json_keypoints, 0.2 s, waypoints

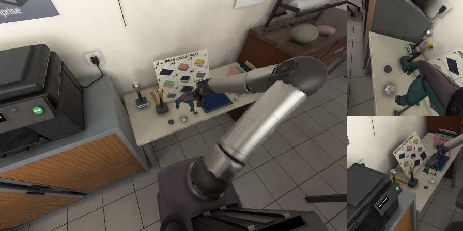R 483 -56 123, 0 0 -100, 54 84 0, 71, tips 15 4 124, 24 90 126, 6 90 126, -10 40 66, -21 40 59. Camera 11 135 777, 55 -14 -82, -24 -97 0
{"arm": {"points": [482.8, -56.1, 243.1, 457.9, -93.8, 123.0, 507.2, -17.3, 123.3], "thumb": [14.8, 4.0, 124.1], "index": [24.2, 89.9, 125.8], "middle": [6.0, 90.0, 125.5], "ring": [-9.6, 40.0, 65.9], "little": [-21.0, 39.6, 59.1]}}

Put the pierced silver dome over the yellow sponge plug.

{"arm": {"points": [484.3, -55.1, 201.4, 458.6, -92.9, 81.4, 509.3, -16.9, 81.4], "thumb": [14.9, 4.4, 124.9], "index": [24.2, 90.1, 125.8], "middle": [5.9, 90.2, 125.5], "little": [-20.8, 39.6, 59.2]}}
